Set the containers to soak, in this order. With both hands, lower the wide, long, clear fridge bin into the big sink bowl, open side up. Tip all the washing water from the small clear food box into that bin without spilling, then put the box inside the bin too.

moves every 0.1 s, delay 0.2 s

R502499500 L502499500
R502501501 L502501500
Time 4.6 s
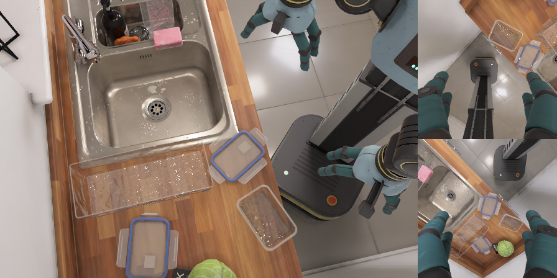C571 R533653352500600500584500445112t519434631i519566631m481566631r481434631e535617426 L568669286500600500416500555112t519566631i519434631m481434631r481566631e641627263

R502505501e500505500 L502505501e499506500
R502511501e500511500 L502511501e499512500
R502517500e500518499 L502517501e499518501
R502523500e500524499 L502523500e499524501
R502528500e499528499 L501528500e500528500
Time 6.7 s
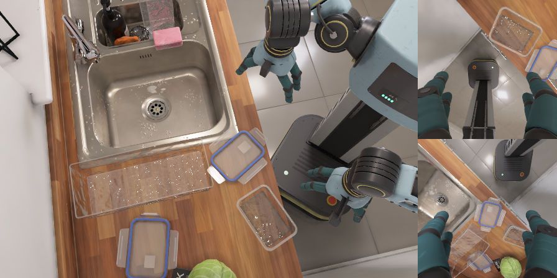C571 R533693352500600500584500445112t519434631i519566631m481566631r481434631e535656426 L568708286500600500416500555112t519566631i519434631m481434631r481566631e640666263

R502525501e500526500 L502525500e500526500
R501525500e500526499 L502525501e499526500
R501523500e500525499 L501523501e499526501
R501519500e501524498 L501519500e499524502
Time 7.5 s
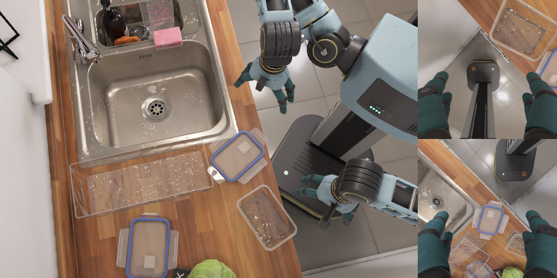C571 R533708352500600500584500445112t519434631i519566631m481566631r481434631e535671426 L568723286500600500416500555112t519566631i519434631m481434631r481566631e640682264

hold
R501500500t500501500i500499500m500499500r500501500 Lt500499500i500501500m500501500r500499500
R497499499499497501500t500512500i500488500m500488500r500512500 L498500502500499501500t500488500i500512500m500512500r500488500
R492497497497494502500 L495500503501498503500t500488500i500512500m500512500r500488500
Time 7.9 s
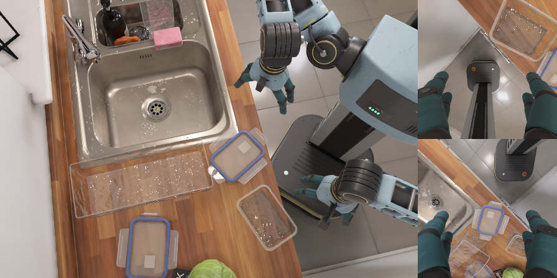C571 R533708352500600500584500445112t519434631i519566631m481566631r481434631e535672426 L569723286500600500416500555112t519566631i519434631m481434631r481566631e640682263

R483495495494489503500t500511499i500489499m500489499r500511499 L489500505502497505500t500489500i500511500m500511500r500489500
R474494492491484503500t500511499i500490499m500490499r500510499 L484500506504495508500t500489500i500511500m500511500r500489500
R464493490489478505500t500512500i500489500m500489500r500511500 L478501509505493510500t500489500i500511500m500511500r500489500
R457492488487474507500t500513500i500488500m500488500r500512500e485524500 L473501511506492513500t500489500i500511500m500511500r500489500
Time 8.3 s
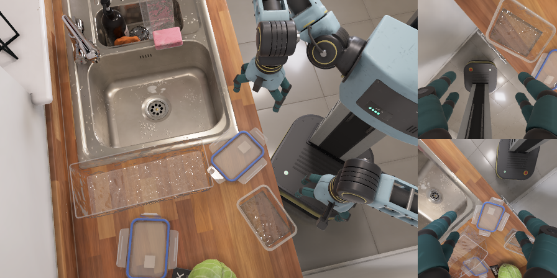C571 R529707351499600496588499452089t519448631i519553631m481553631r481447631e534673426 L566724287497600501415496553090t519552631i519447631m481447631r481553631e640682264

R452493488487472509500t500513500i500488500m500488500r500512500e490519501 L467502513506490515500t500489500i500511500m500511500r500489500
R449494489488471511500t500512500i500488500m500488500r500512500 L463502514507489517500t500489500i500511500m500511500r500489500
R448497490489470513500t500505500i500489500m500489500r500511500 L461503515508488518500t500490500i500511500m500511500r500489500
R447499490490470514500t500504500i500495500m500495500r500505500 L460504516508488518500t500495500i500505500m500505500r500495500
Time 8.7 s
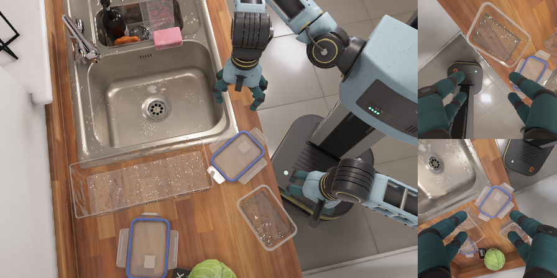C571 R512705346495598479599501484055t519466631i519538631m481538631r481462631e528682426 L554724292480598507412479542059t519536631i519461632m481461632r481539632e637684265

R447503490492470515500t500501500i500499500m500499500r500501500 L460506516509488519500t500497500i500505500m500505500r500495500
R447505490494471516500t500506499i500493499m500493499r500507499 L460508515509488519500t500496499i500505499m500505499r500495499
R449509489497471517500t500501500i500499500m500499500r500501500 L460510516509488519500t500492498i500511498m500511498r500489498
R451511489498471518500t500505500i500492499m500492499r500508499 L460512515508488519500t500501500i500501500m500501500r500499500
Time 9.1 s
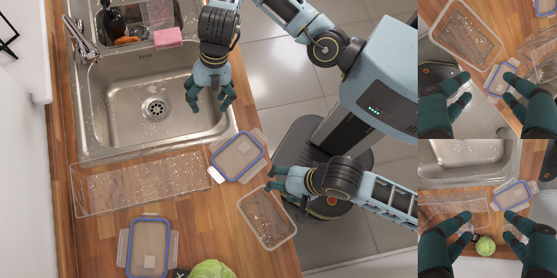C571 R496705343491594468598514514047t519469631i519532631m481532631r481468631e525688425 L541726296462592512413460529047t519530631i519468632m481468632r481532632e634687266

R453514488500471518500t500498500i500501500m500501500r500499500 L460514516508488518500
R454515488502471518500t500498500i500501500m500501500r500499500 L461516516508488518500t500504501
R457518487504471518500e475548463 L461517516508488518500
R460520486506472518500e480541462 L462519515508488518500
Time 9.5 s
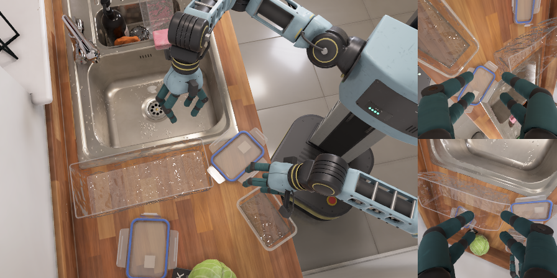C571 R479709339486591462584531545040t519472631i519528631m481528631r481472631e519695420 L527730301443581514420442512042t519530631i519471631m481471631r481529631e631692267

R464520485508472518500 L465518515507489517500
R468519484509472518500 L469517514506490516500
R470518484510472518500 L474515512505492514500
R472518483511473518500 L479513510505493511500
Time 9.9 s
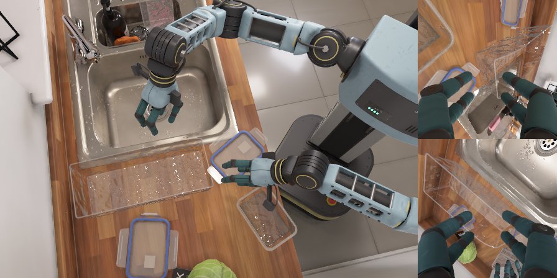C571 R465715335482591463557541571043t519470631i519530631m481530631r481470631e512709408 L514736306428568511431427497044t519530631i519470631m481470631r481530631e626697271

R474518483513473517500 L485510508504495508500
R477516483514473516500 L490507505503496506500
R479515483515473516500 L495504503501498504500
R481513484515473515500
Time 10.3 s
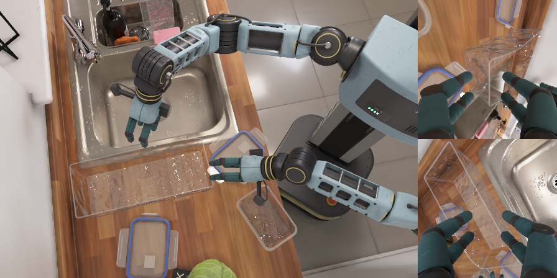C571 R455722329476592468524538589043t519470631i519530631m481530631r481470631e509713398 L506740309420559509441420488044t519530631i519470631m481470631r481530631e622702274

R484511485514476514500
R487509487512479512500
R490506490510484510500
R494504493507488507500
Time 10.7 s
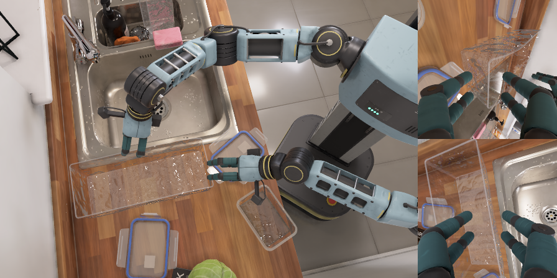C571 R448727324470592476488522597043t519470631i519530631m481530631r481470631e508714388 L505740309418557508443419486044t519530631i519470631m481470631r481530631e621704275

R497502497
hold
hold
hold
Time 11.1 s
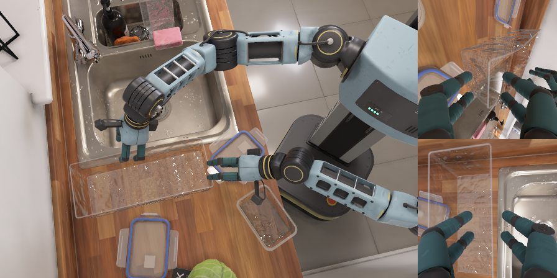C571 R446728322467592478477515596043t519470631i519530631m481530631r481470631e508714386 L505740310418557508443419486044t519530631i519470631m481470631r481530631e621704275

hold
hold
hold
R503498500 L503499500
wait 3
R502499501
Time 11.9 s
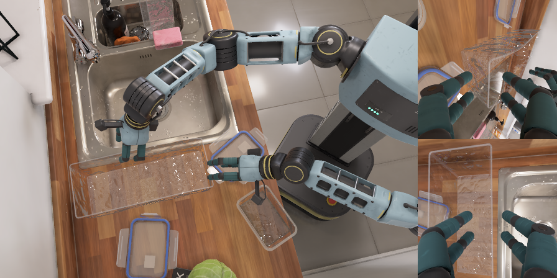C571 R446728322466592478477515596043t519470631i519530631m481530631r481470631e508714386 L505740309418557508443419487044t519530631i519470631m481470631r481530631e621704275

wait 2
R502505500t500501500i500498500m500498500r500502500 L499504500
R502512500t500506499i500490498m500490498r500510498 L496510499
R502521500t500502500i500497500m500497500r500503500 L492518498
R501527501t500507499i500490498m500490498r500510498 L490523498
R501529501t500503501i500498501m500498501r500502501 L490523497
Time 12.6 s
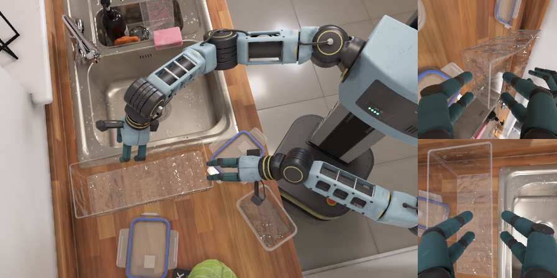C571 R446731322466592478477515596035t519473630i519525630m481525630r481475630e508715388 L504742309418557509443419486044t519530631i519470631m481470631r481530631e620705276

R502527501t500504501i500497501m500497501r500503501 L491521498
R502524500t500503501i500498501m500498501r500502501 L494516498
R502522501t500505500i500496501m500496501r500504501 L496512499
R502518501t500505500i500496500m500496500r500504500 L498507499
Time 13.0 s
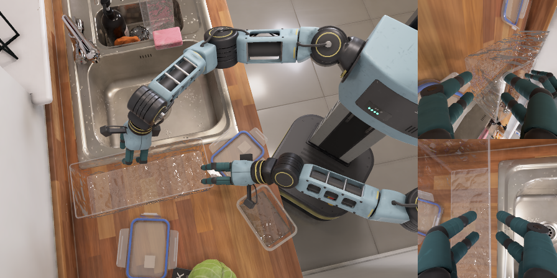C571 R446739322466592478477515596028t519477631i519521630m481521630r481479630e509717390 L500749308418557509443419486044t519530631i519470631m481470631r481530631e618709279

R502513501t500505500i500495500m500495500r500505500 L500503500
R502507500t500505500i500495500m500495500r500505500
R502503500t500505500i500495500m500495500r500505500
Rt500505500i500495500m500495500r500505500
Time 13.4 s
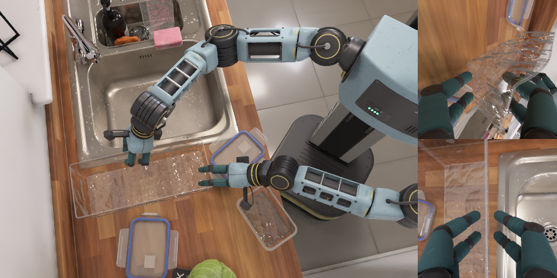C571 R446746322466592478477515596016t519484631i519516631m481516631r481484631e509719392 L499753308418557509443419486044t519530631i519470631m481470631r481530631e617711281

Rt500505500i500495500m500495500r500505500 Lt500495500i500505500m500506500r500494500
Rt500505500i500495500m500495500r500505500
Rt500505500i500495500m500495500r500505500 Lt500498500i500502500m500502500r500498500
Rt500505500i500495500m500495500r500505500 Lt500496499i500507498m500507498r500493498
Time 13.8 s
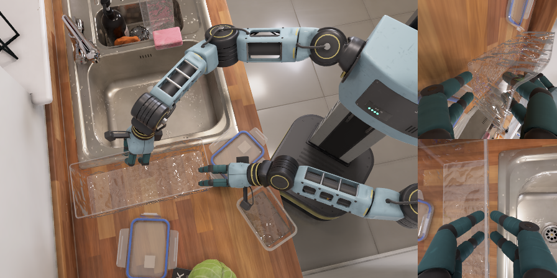C571 R446747322466592478477515596006t519489631i519511631m481511631r481489631e509719393 L499753308418557508443419486042t519529631i519471631m481471631r481529631e617711281

Rt500503498i500496498m500496498r500504498 Lt500492497i500513496m500512496r500487496
Rt500508495i500488494m500487493r500512494 Lt500488496i500519494m500518494r500481494
Rt500514492i500480489m500480488r500519489 Lt500489497i500518494m500517494r500479493
Rt500515493i500479488m500478488r500520489 Lt500493498i500518494
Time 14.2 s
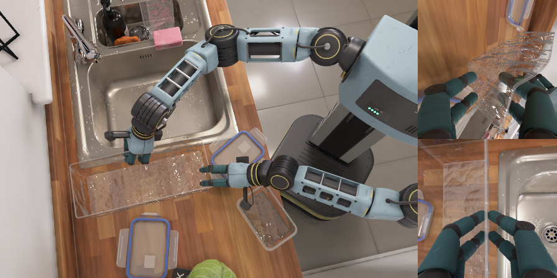C571 R446747322466592478477515596000t519492632i519508632m481509632r481492631e509719393 L499753308418557508443419486028t519523630i519478630m481479630r481524630e617711281

Rt500514493m500479488r500520489
Li500518493m500503499
hold
Lt500499500
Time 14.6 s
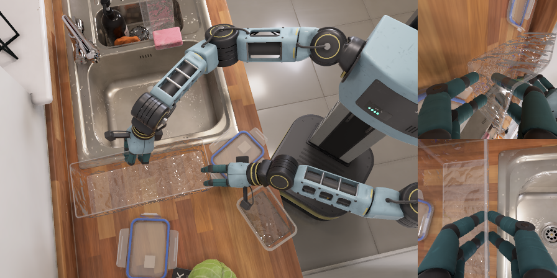C571 R446747322466592478477515596000t519493630i519507630m481507631r481494630e509719393 L499753308419558508442420486016t519513627i519480629m481493625r481520630e617711281

Li500516494
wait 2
R501495500 L502496500
R501490500 L502491500
R501483501 L501484500
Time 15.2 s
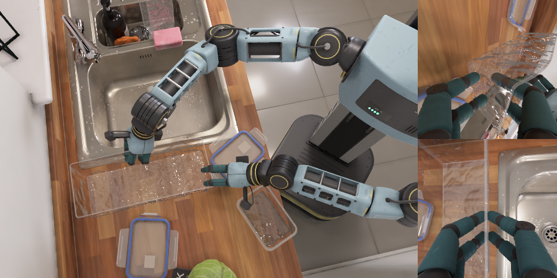C571 R446747322466592478477514596000t519493630i519507630m481507630r481494630e509719393 L499752308419558508441420485016t519513628i519481629m481493625r481520630e617711282

R501478501 L502478501e501487498
R502477501 L503477501m500503499r500485494e500487498
R502481501 L503480501i500514495
R501487500 L502487501
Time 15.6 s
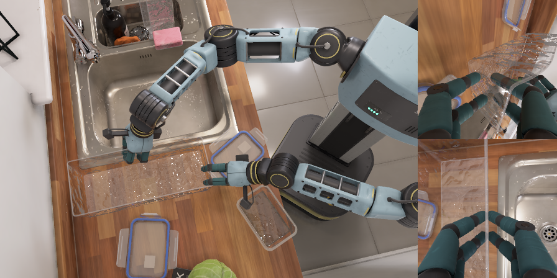C571 R446742322466592478477514596000t518493630i519507630m481507631r481494630e509718392 L499748308419558508441420485014t519512627i519482629m481493625r481518630e617709281

R501493500
hold
hold
hold
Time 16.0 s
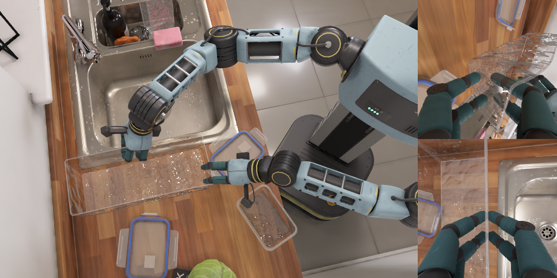C571 R446738322466592478477515596000t518493630i519507630m481507631r481494630e509717390 L499745308419558508441420485014t519512627i519482629m481493625r481518630e617705281

R504498505 L505496503500502502500
R507498509501501499500 L507495506
R511497517501503498500 L511494511500504501500
R516497524502504497500 L515493516501505500500
R520497532502506496500 L519492521501507499500
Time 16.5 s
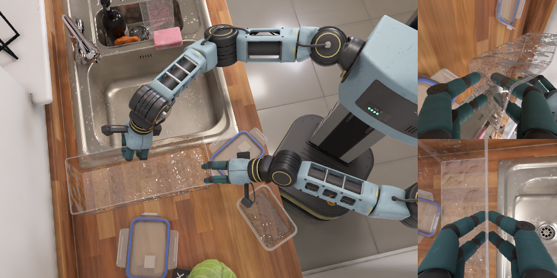C571 R447738323466592478477514596000t518493630i519507630m481507630r481494630e509716392 L499744309419559509441421485014t519512627i519482629m481493625r481518630e617705281

R524497538502507496500 L522491525501508499500
R526497542501507496500 L523491528501508500500
R528496544501507497500 L524492530501509500500
R529496544501507497500 L525493530500509500500
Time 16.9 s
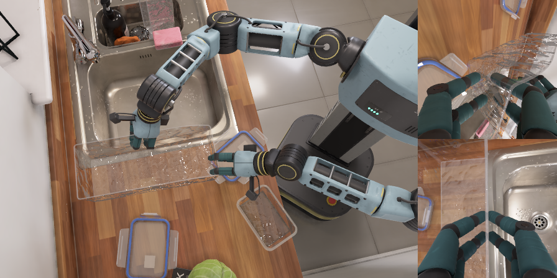C571 R453738334468593482485513598000t518493630i519507630m481507631r481494630e512711406 L505742316422561515437423488013t519512627i519483629m481493625r481518630e619703278

R529497544501507497500 L525493530500509500500
R529498543501507496500 L525493530500508500500i500513496
R529499543500507495500 L524494529500508500500
R528500542500507495500 L522494529501508500500
